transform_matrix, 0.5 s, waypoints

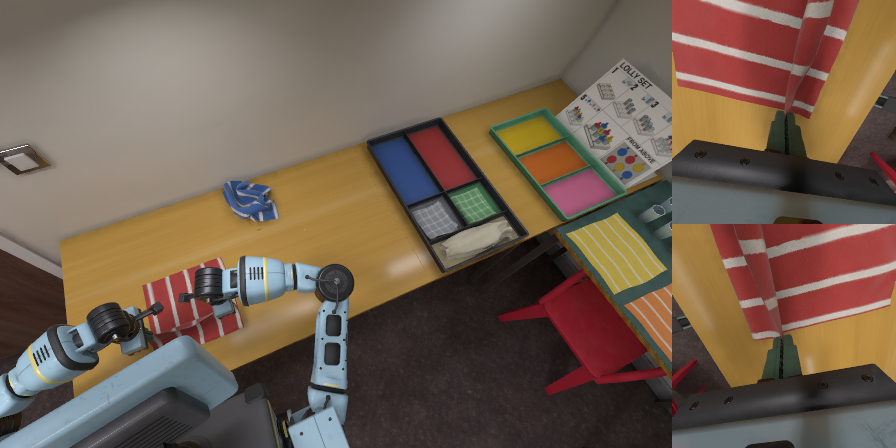R 490 -123 901, 3 0 -100, 100 0 3, 2. L 490 110 900, 3 0 -100, -100 0 -2, 2. Base. Camera 132 -271 1943, 41 -22 -89, -40 -91 4
right matrix: -0.002 1.000 0.029 0.490 1.000 0.002 0.001 -0.123 0.001 0.029 -1.000 0.901; gripper: 0.002
left matrix: 0.003 -1.000 0.025 0.490 -1.000 -0.003 -0.004 0.110 0.004 -0.025 -1.000 0.900; gripper: 0.002
base: 0.000 0.000 0.000

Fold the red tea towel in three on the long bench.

right matrix: 0.000 0.971 -0.238 0.514 1.000 0.001 0.001 -0.119 0.001 -0.238 -0.971 0.881; gripper: 0.000
left matrix: 0.002 -0.972 -0.236 0.512 -1.000 -0.003 0.003 0.111 -0.004 0.236 -0.972 0.882; gripper: 0.000
base: -0.001 0.000 0.000
